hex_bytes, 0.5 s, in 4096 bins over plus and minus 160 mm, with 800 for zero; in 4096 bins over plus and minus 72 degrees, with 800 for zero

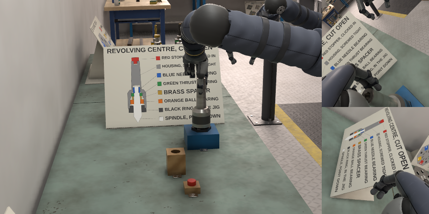R 277 391 1725, 0 100 0, -92 1 38, 47, tips 15 16 124, 24 78 126, 6 78 125, -10 40 66, -21 39 59. L 114 423 1497, 0 100 -1, -14 -1 -99, 31, tips 15 -23 125, 24 -70 126, 6 -70 125, -10 -40 63, -21 -39 56. Base. Camera 609, -1 31 95, 100 3 0

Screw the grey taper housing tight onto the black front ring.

80080080080080080083A80080080080080080080080080080080080080080080080180980D7FC8023F8ABD80080080080080080080080080080180080F7FA7FD812800800800
